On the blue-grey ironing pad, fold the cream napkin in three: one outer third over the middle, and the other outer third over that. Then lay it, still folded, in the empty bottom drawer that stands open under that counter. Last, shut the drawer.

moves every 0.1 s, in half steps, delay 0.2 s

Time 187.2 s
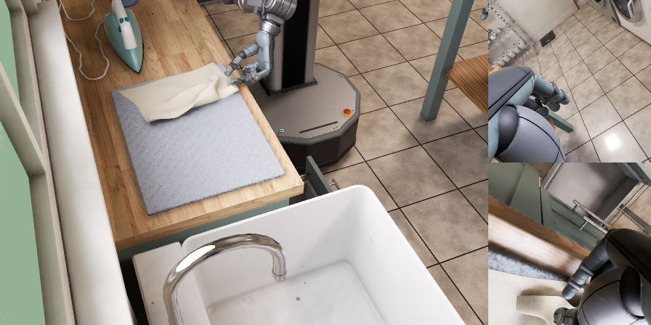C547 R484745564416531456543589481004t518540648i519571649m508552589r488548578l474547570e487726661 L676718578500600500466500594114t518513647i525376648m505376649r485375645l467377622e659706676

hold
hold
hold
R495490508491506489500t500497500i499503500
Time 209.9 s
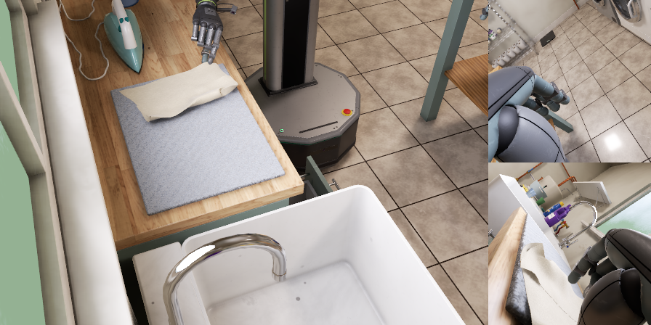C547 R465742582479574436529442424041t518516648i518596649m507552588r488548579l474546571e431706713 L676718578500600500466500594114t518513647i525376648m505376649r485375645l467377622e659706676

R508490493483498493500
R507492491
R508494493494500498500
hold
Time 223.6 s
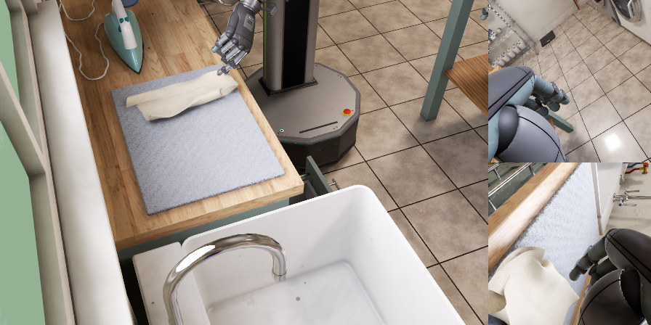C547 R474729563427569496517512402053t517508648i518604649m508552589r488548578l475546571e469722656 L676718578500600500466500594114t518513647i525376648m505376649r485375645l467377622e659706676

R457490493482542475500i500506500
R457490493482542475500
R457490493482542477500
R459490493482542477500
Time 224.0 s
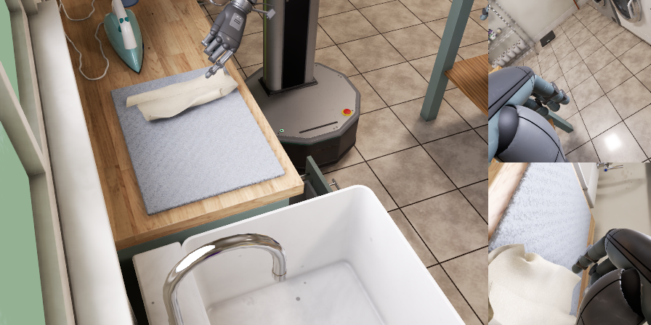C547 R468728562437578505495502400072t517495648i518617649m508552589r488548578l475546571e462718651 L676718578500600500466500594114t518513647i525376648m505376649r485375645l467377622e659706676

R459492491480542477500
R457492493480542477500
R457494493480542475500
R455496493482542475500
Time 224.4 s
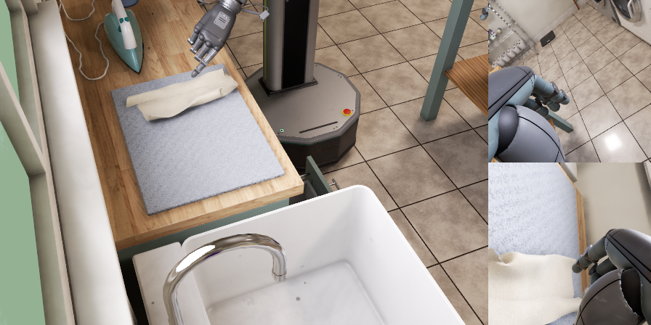C547 R462728560449586510472494404073t517494648i518617649m508552589r488548578l475546571e454713647 L676718578500600500466500594114t518513647i525376648m505376649r485375645l467377622e659706676

R453498493482542475500
R447504492482542477500
R441508490482542477500
R437514489482542475500
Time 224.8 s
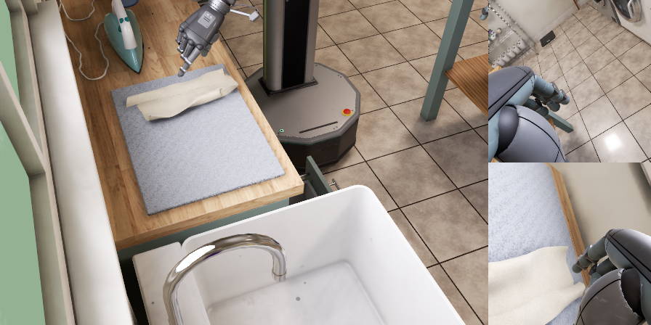C547 R456728559464593510450490414073t517494648i518617649m508552589r488548578l475546571e445708645 L676718578500600500466500594114t518513647i525376648m505376649r485375645l467377622e659706676

R435516489480542475500
R435518491480542475500
R435520491480542475500
R435520491482542477500
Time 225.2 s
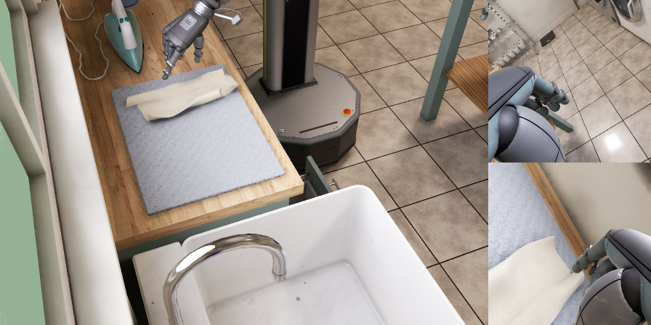C547 R447730557478597508430490429073t517494648i518617649m508552589r488548578l475546571e435701644 L676718578500600500466500594114t518513647i525376648m505376649r485375645l467377622e659706676

R435520489482542477500
R435522491482542477500
R439520491482540477500
R456514495485528483500
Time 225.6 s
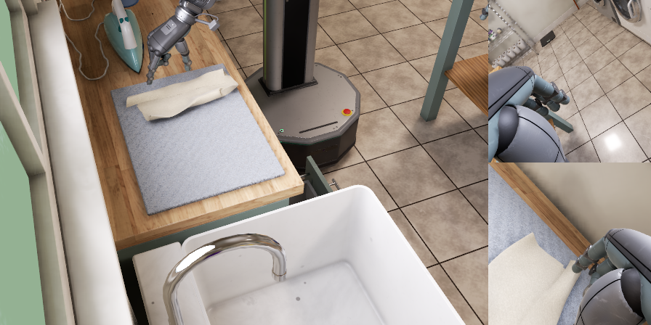C547 R438734555492600502415494448073t517494648i518617649m508552589r488548578l475546571e427694645 L676718578500600500466500594114t518513647i525376648m505376649r485375645l467377622e659706677

R474506498491516491500
hold
hold
hold
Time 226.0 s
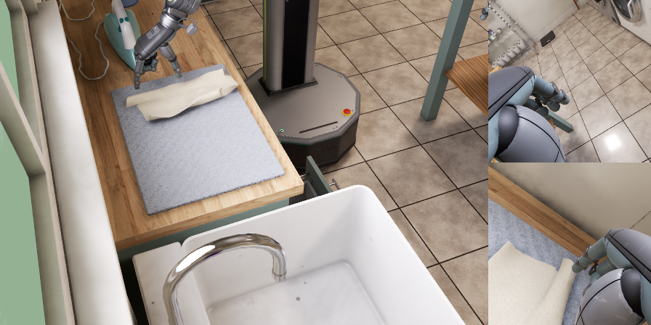C547 R430737553502600494407500463073t517494648i518617649m508552589r488548578l475546571e422690646 L676718578500600500466500594114t518513647i525376648m505376649r485375645l467377622e659706677

hold
R508510503
R514524505500502500500
R519534507
R517536507
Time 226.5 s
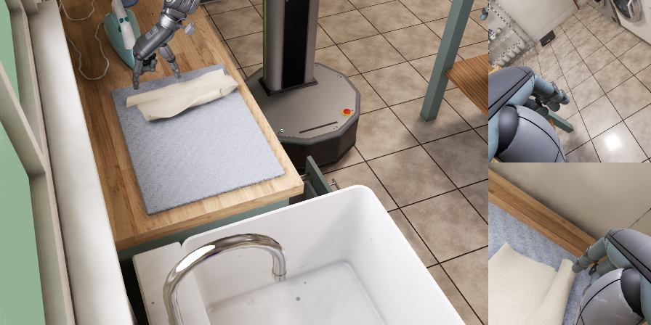C547 R430738552502600494407500464073t517494648i518617649m508552589r488548578l475546571e422690646 L676718578500600500466500594114t518513647i525376648m505376649r485375645l467377622e659706677

R509532507
R503528508
R499522508
R501518508500500498500
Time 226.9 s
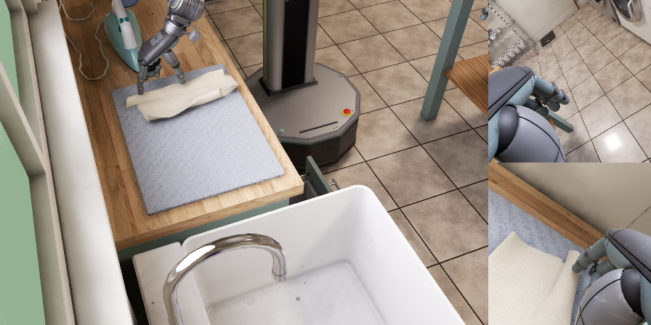C547 R432743553503600494406500465073t517494648i518617649m508552589r488548578l475546571e426694647 L676718578500600500466500594114t518513647i525376648m505376649r485375645l467377622e659706676

R502510502
R506504496
R507498489
R509498487
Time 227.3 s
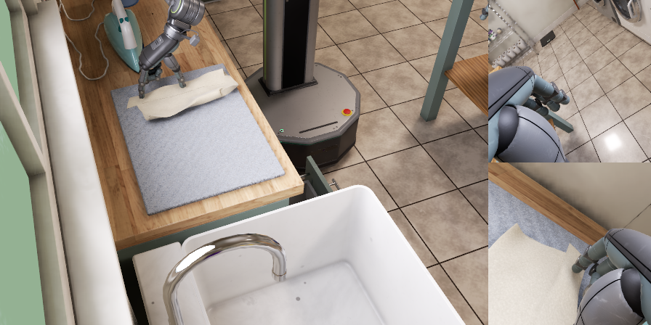C547 R432747554503600494406501465073t517494648i518617649m508552589r488548578l475546571e426696649 L676718578500600500466500594114t518513647i525376648m505376649r485375645l467377622e659706676

R509498487
R507498487
R509496487
R507496487
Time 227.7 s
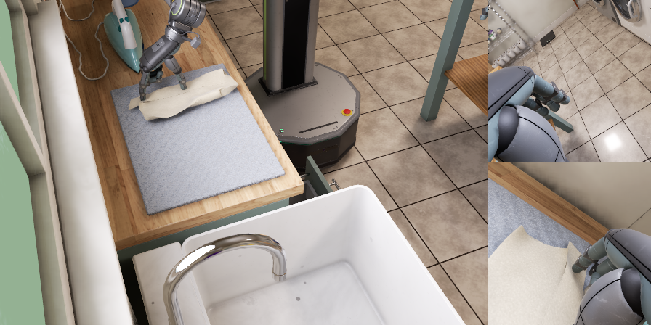C547 R433747552503600494406501465073t517494648i517617649m508552589r488548578l475546571e428696647 L676718578500600500466500594114t518513647i525376648m505376649r485375645l467377622e659706676

R507496491
hold
hold
hold
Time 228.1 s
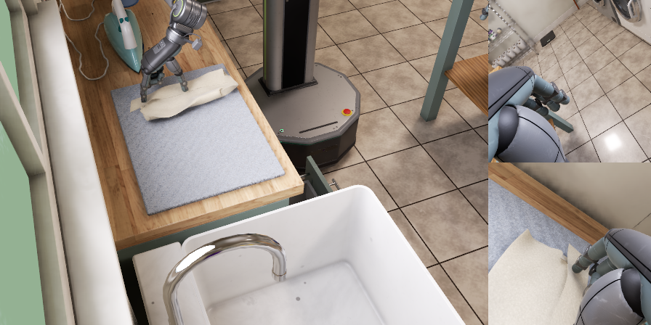C547 R434747549503600494406501465073t517494648i518617649m508552589r488548578l475546571e430697645 L676718578500600500466500594114t518513647i525376648m505376649r485375645l467377622e659706676

R499498508
R495498512
R491498515
R491496517500500498500
R491496517
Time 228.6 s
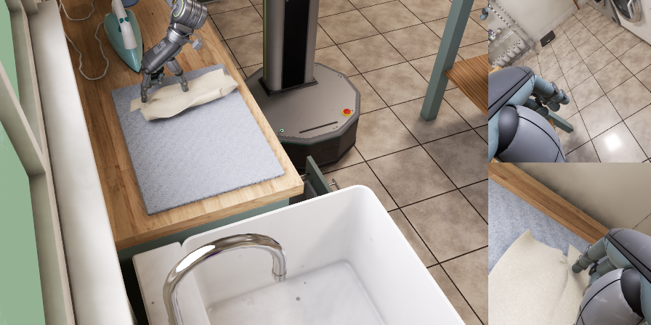C547 R434747550503600494406501465073t517494648i518617649m508552589r488548578l475546571e430697645 L676718578500600500466500594114t518513647i525376648m505376649r485375645l467377622e659706677

R493494517
R495486512
R501478510
R511466507500500502500
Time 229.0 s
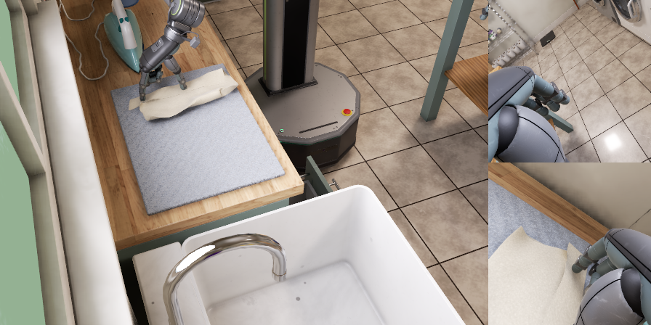C547 R433747552504600494406502465073t517494648i518617649m508552589r488548578l475546571e427696647 L676718578500600500466500594114t518513647i525376648m505376649r485375645l467377622e659706677

R521460508498500504500
R521466506
R512478505
hold
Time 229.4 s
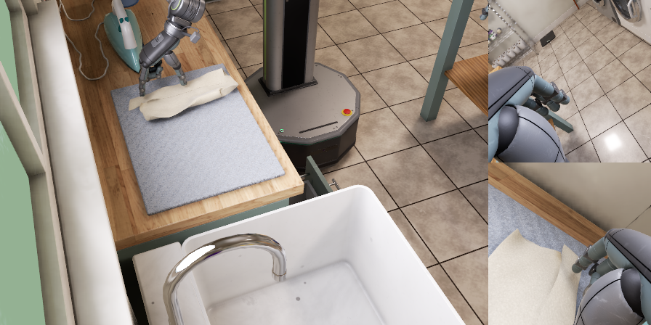C547 R434743553504600494406501465073t517494648i518617649m508552589r488548578l475546571e426695647 L676718578500600500466500594114t518513647i525376648m505376649r485375645l467377622e659706676

hold
hold
R517498491500498500500
R534500477
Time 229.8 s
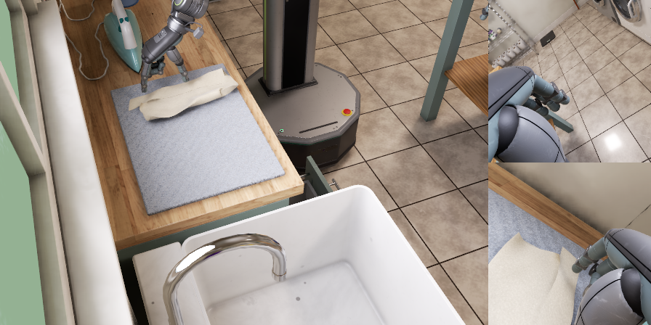C547 R435741553503600493406500465073t517494648i518617649m508552589r488548578l475546571e426695647 L676718578500600500466500594114t518513647i525376648m505376649r485375645l467377622e659706676

R544508471500496502500
R544514469
R532522477
R521526484
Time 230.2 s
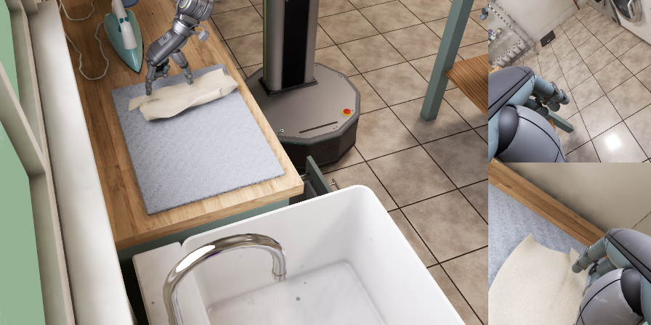C547 R439742550502600493407500464073t517494648i518617649m508552589r488548578l475546571e430697644 L676718578500600500466500594114t518513647i525376648m505376649r485375645l467377622e659706676

R511526491
R508522493
R507514491
R511506487
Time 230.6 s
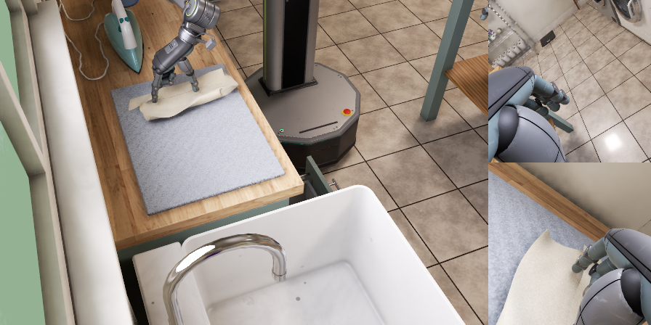C547 R442746547502600494407499463073t517494648i518617649m508552589r488548578l475546571e436700642 L676718578500600500466500594114t518513647i525376648m505376649r485375645l467377622e659706676

R511500483
R511498481
R511498481
R511498481t502500500
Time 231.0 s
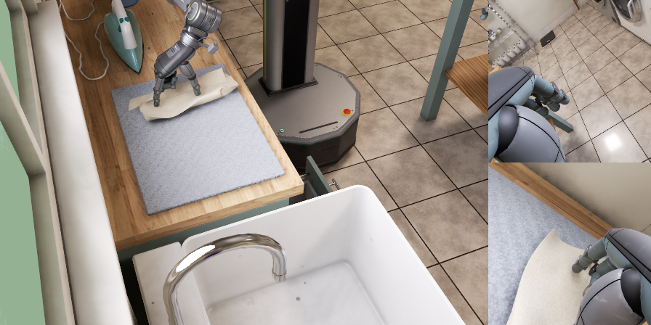C547 R444747545502600494407500463073t517494648i518617649m508552589r488548578l475546571e439702640 L676718578500600500466500594114t518513647i525376648m505376649r485375645l467377622e659706677

hold
hold
hold
Rt502501500
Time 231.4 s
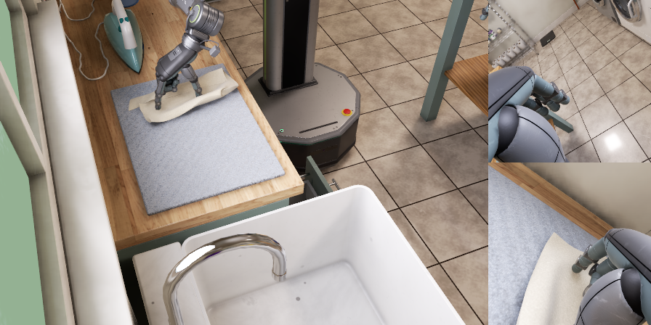C547 R445747542502600494407500463073t517494648i518617649m508552589r488548578l475546571e442702638 L676718578500600500466500594114t518513647i525376648m505376649r485375645l467377622e659706676

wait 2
R500490502
R500482506
R499474510
R497470518t499500500
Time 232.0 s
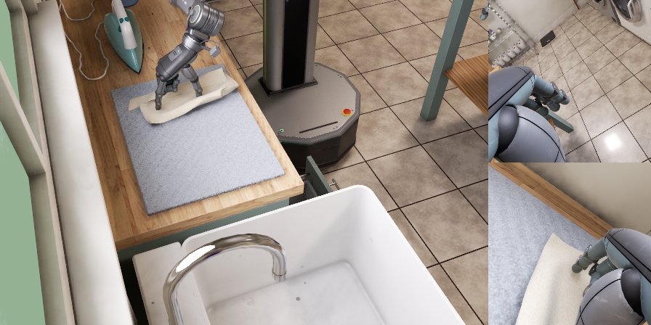C547 R445747541502600493407499463073t519494648i518617649m508552589r488548578l475546571e442702637 L676718578500600500466500594114t518513647i525376648m505376649r485375645l467377622e659706676

R494466529
R493466539
R490468551
R491474561
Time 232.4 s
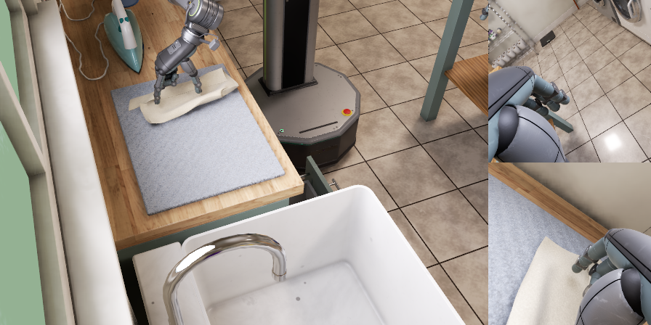C547 R445743544502600493407499463073t518494648i518617649m508552589r488548578l475546571e439700638 L676718578500600500466500594114t518513647i525376648m505376649r485375645l467377622e659706676

R487484569
R487494571
R490500555
hold
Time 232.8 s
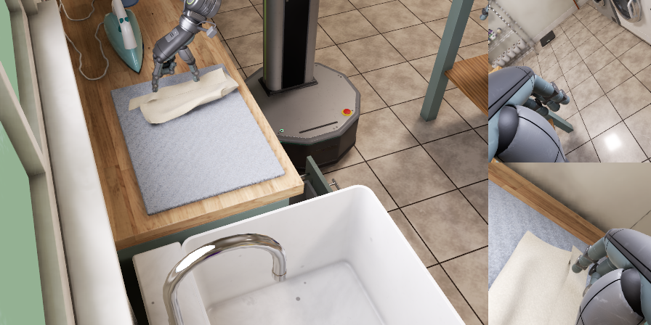C547 R443740553502600493407499463073t518494648i518617649m508552589r488548578l475546571e433699644 L676718578500600500466500594114t518513647i525376648m505376649r485375645l467377622e659706677

hold
hold
hold
hold
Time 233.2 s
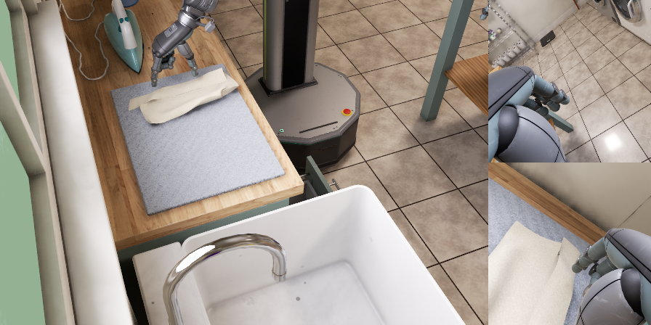C547 R442740558502600493407499463073t518494648i518617649m508552589r488548578l475546571e429698649 L676718578500600500466500594114t518513647i525376648m505376649r485375645l467377622e659706676

R483500491502498496500
R464506481502498494500
R448508470503498490500
R445510468503498490500
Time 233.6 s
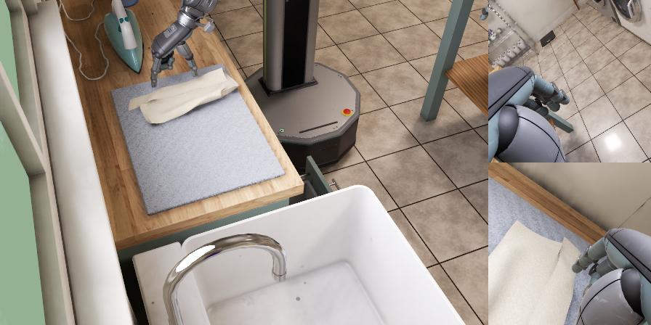C547 R441740557503600494407500463073t518494648i518617649m508552589r488548578l475546571e428698649 L676718578500600500466500594114t518513647i525376648m505376649r485375645l467377622e659706676

R454512473503498490500
R466516480501498492500
R481520489501498492500
R490520495502500494500
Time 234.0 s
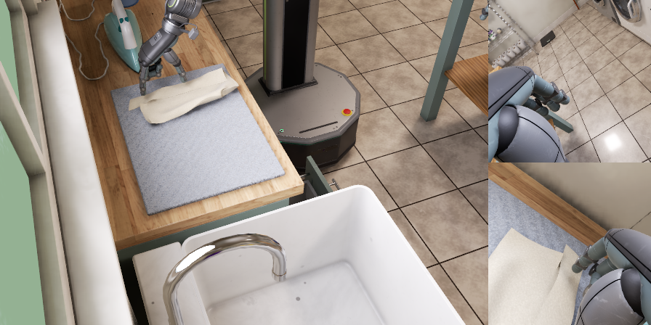C547 R433743553508600496408506462073t518494648i518617649m508552589r488548578l475546571e424692647 L676718578500600500466500594114t518513647i525376648m505376649r485375645l467377622e659706676

R492516503
R495508508
R493502515
R493498519
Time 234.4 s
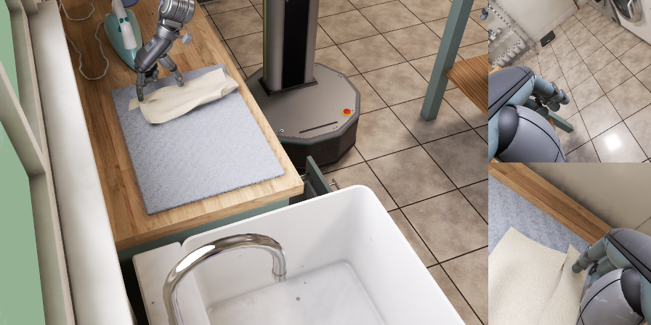C547 R431746551512599497408510462073t518494648i518617649m508552589r488548578l475546571e423691646 L676718578500600500466500594114t518513647i525376648m505376649r485375645l467377622e659706677

R494498521
R495498518
R497490514
R503482510
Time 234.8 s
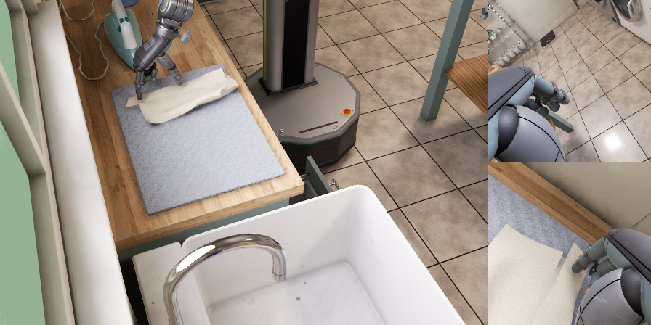C547 R430746554511599497408509462073t518494648i518617649m508552589r488548578l475546571e421690648 L676718578500600500466500594114t518513647i525376648m505376649r485375645l467377622e659706677

R513474509498500502500
R525472508498498504500
R539472511497498510500
R551476512495498512500
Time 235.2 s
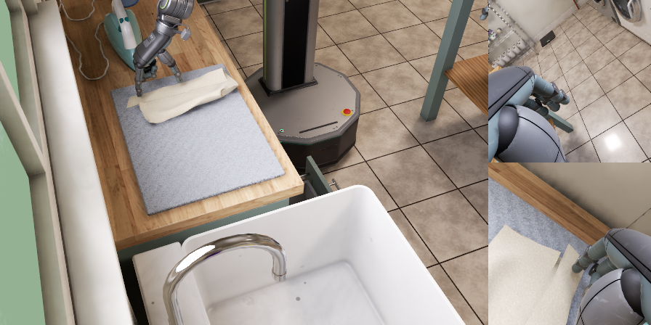C547 R430744555511599497408509462073t518494648i518617649m508552589r488548578l475546571e420689649 L676718578500600500466500594114t518513647i525376648m505376649r485375645l467377622e659706676

R561476515493498517500
R563478515493498517500
R547484512495498512500
hold
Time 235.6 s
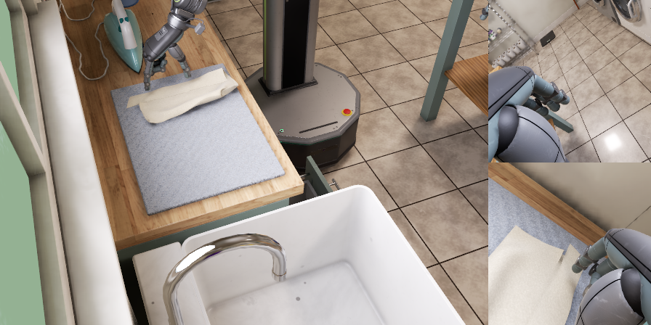C547 R438740557504600494408501460073t518494648i518617649m508552589r488548578l475546571e424693649 L676718578500600500466500594114t518513647i525376648m505376649r485375645l467377622e659706676

R510494505
hold
hold
hold
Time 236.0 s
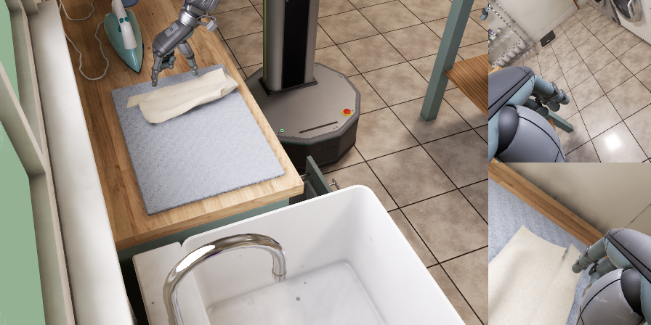C547 R442739558500600492408497460073t518494648i518617649m508552589r488548578l475546571e429698650 L676718578500600500466500594114t518513647i525376648m505376649r485375645l467377622e659706676

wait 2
R489500487502500496500
R474502470503498492500
R462504455503498490500
R458504451505498488500
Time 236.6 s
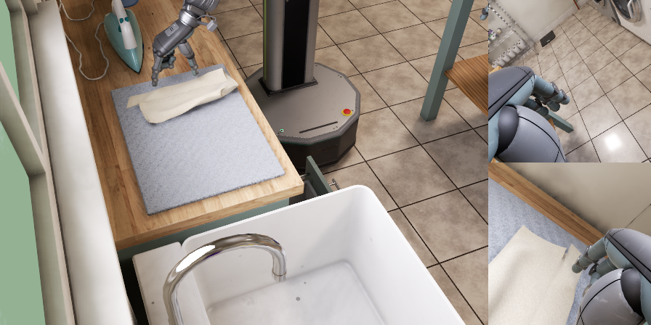C547 R442739557500600493409497460073t518494648i518617649m508552589r488548578l475546571e429698649 L676718578500600500466500594114t518513647i525376648m505376649r485375645l467377622e659706676

R458506453505498486500
R463508461505498486500
R470514472505500486500
R477520486503500490500
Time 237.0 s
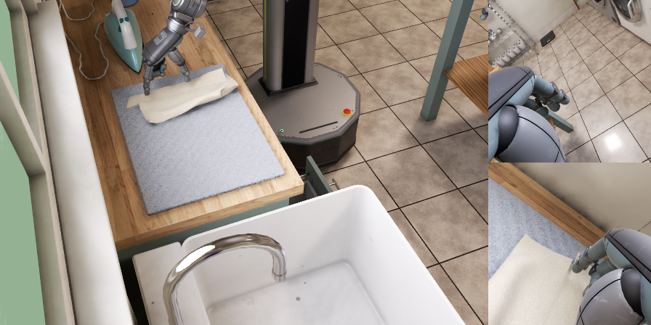C547 R436741550507600496409505459073t518494648i518617649m508552589r488548578l475546571e426692644 L676718578500600500466500594114t518513647i525376648m505376649r485375645l467377622e659706676

R484522495503500490500
R490520501
R492514503502500496500
R494506504
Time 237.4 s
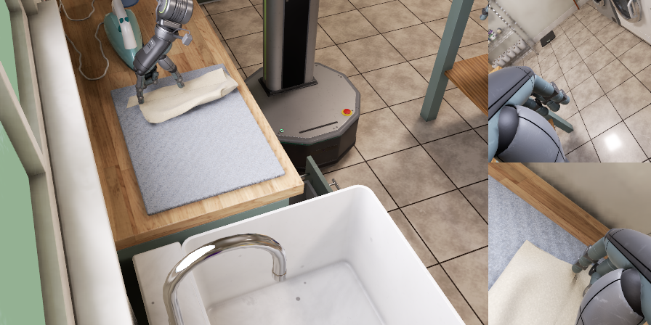C547 R432744546514599499410512459073t518494648i518617649m508552589r488548578l475546571e424689642 L676718578500600500466500594114t518513647i525376648m505376649r485375645l467377622e659706677

R500492504500500500500
R505480508498500504500
R515474513495500508500
R528472524493500515500
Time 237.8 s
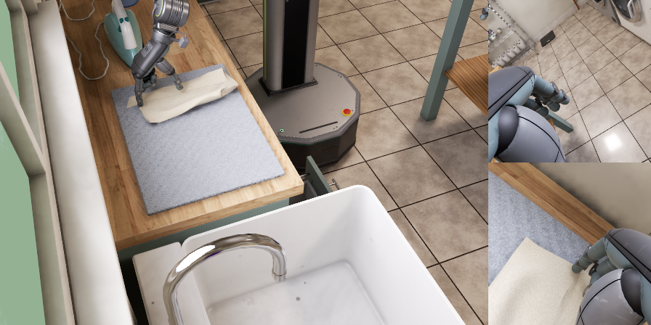C547 R431745546516599500410514459072t518494648i518617649m508552589r488548578l475546571e424689642 L676718578500600500466500594114t518513647i525376648m505376649r485375645l467377622e659706677

R543476537491498519500
R556480550490498523500
R567484559488498525500
R569484561488498525500
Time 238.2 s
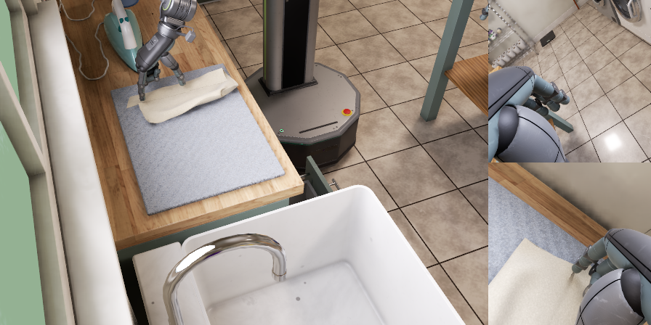C547 R434742549509599497410507458072t518494648i518617649m508552589r488548578l475546571e424691644 L676718578500600500466500594114t518513647i525376648m505376649r485375645l467377622e659706677

R554488548491500519500
R532492530495500512500
hold
R504498506
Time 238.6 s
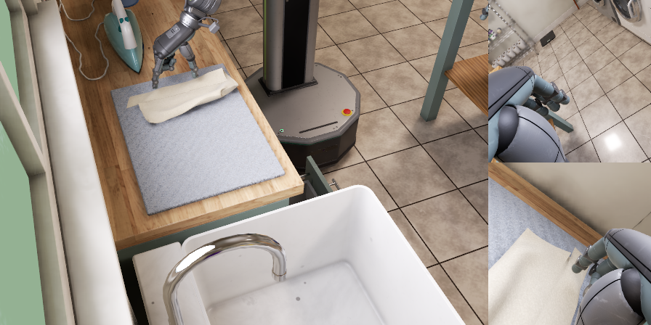C547 R443740557497599490410493457072t518494648i518617649m508552589r488548578l475546571e431701651 L676718578500600500466500594114t518513647i525376648m505376649r485375645l467377622e659706676

hold
hold
hold
hold
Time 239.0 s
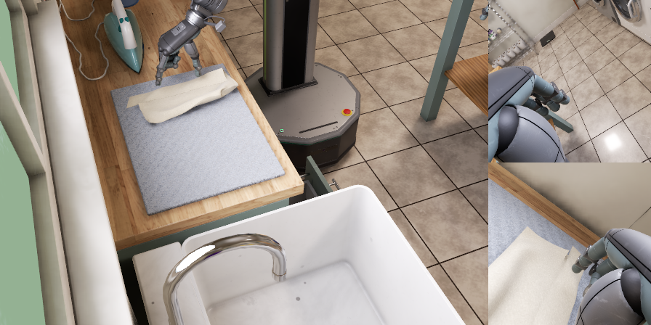C547 R445739558494599490410490457072t518494648i518617649m508552589r488548578l475546571e433703652 L676718578500600500466500594114t518513647i525376648m505376649r485375645l467377622e659706676

R502496502
R502496502
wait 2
R500506498498500504500
R498518496496500506500
R496526496496500506500
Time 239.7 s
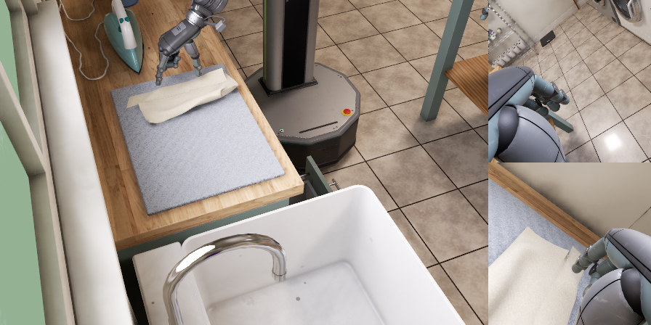C547 R445739558494599490410490457072t518494648i518617649m508552589r488548578l475546571e433703652 L676718578500600500466500594114t518513647i525376648m505376649r485375645l467377622e659706676

R496526500
R496524502
R498520504498500502500
R502512498498504502500
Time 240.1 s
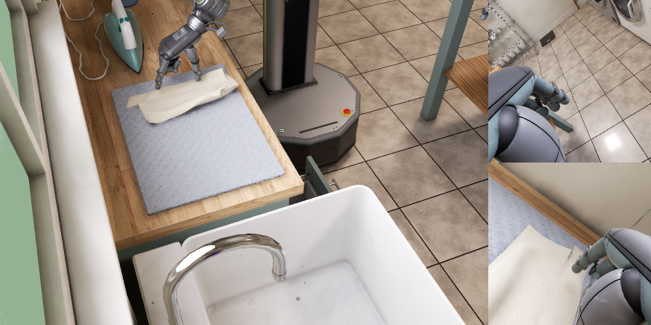C547 R444743557491599488411487457072t518494648i518617649m508552589r488548578l475546571e436706653 L676718578500600500466500594114t518513647i525376648m505376649r485375645l467377622e659706676

R505504492498508502500
R509500485500510500500
R511498483500510500500
R511496481500512500500
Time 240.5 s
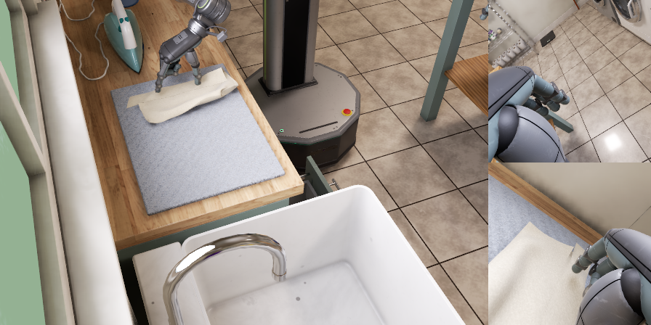C547 R444745556490599488410486459072t517494648i518617649m508552589r488548578l475546571e438707653 L676718578500600500466500594114t518513647i525376648m505376649r485375645l467377622e659706676

R511496481500512500500
R511496481498512500500
R511496483498512500500
R509496489
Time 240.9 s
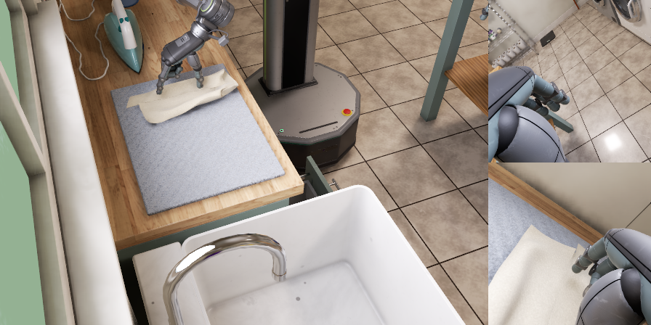C547 R446745553490599489407487465072t517494648i518617649m508552589r488548578l475546571e442708649 L676718578500600500466500594114t518513647i525376648m505376649r485375645l467377622e659706676

R506496494
R502498500500502502500
hold
hold
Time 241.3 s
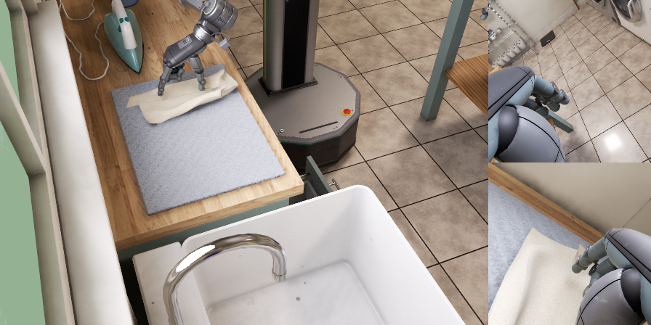C547 R447745551490599489406487469072t517494648i518617649m508552589r488548578l475546571e445708645 L676718578500600500466500594114t518513647i525376648m505376649r485375645l467377622e659706676

hold
hold
Rt501500500
R500498502
R498498500
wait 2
R500498502
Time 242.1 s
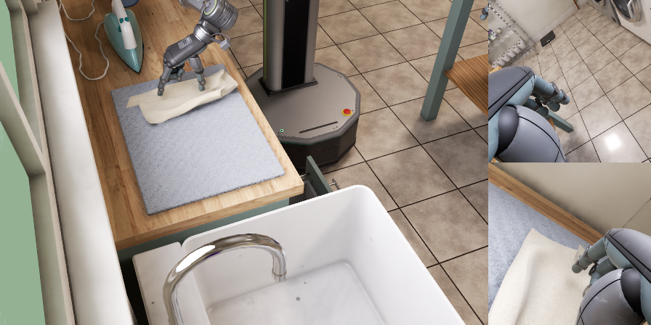C547 R447745551489599489406486469073t517494648i518617649m508552589r488548578l475546571e445708645 L676718578500600500466500594114t518513647i525376648m505376649r485375645l467377622e659706676

hold
Rt501501501
hold
R502488500502498496500t501498501i500503500
R504468496505490488500t501493499i500506499
R519456491507484483500t501491498i500506499
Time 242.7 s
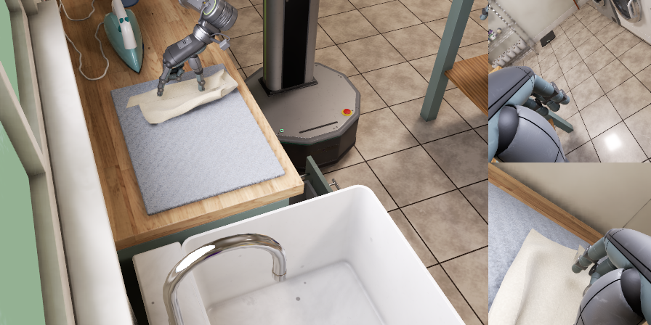C547 R446745551489599489406486469073t518494648i518617649m508552589r488548578l475546571e445708645 L676718578500600500466500594114t518513647i525376648m505376649r485375645l467377622e659706676

R547458490507480483500t500495499
R573468490505478486500
R594480491503478490500t499501500
R591498487503482492500
